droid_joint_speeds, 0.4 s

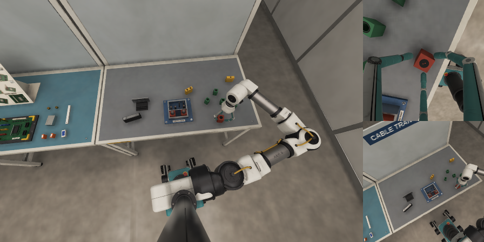R joints 88 85 -82 116 -90 93 52, 397 -379 52, 0 0 -100, -93 36 0, 57, tips 0 -35 200, 30 17 200, -30 18 199. Torso joints 304. Base. Camera 93 -23 944, 36 -8 -93, -23 -97 -1

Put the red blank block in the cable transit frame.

[0.00, 0.00, 0.00, 0.00, 0.00, 0.00, 0.00, 0.75, 0.000, 0.021, 0.000, -0.022, -0.011, 0.000, 0.018, -0.012, 0.000, 0.000, 0.000, 0.000, 0.000]
